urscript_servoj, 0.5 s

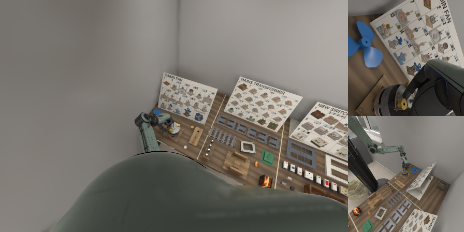R joints -3 11 79 -43 -82 42, 565 -123 107, -31 -31 -90, 71 -71 0, 15, tips 20 32 149, 20 80 150, 8 52 89, -13 48 79. Torso joints 834. Base. Head -17 57. Camera 97 -21 1001, 51 -16 -84, -30 -95 0
servoj([-0.0499, 0.1918, 1.3873, -0.7581, -1.4269, 0.7344])
rq_move(222)
set_thumb([0.020, 0.032, 0.149])
set_index([0.020, 0.080, 0.150])
set_middle([0.008, 0.052, 0.089])
set_ring([-0.013, 0.048, 0.079])
set_torso([0.834])
set_base([0.000, 0.000, 0.0000])
set_head([-0.3024, 1.0005])

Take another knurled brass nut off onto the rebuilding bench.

servoj([-0.0480, 0.3160, 1.2144, -0.7661, -1.5993, 0.9694])
rq_move(242)
set_thumb([0.020, 0.037, 0.149])
set_index([0.021, 0.072, 0.150])
set_middle([0.008, 0.052, 0.088])
set_base([0.000, 0.000, -0.0001])
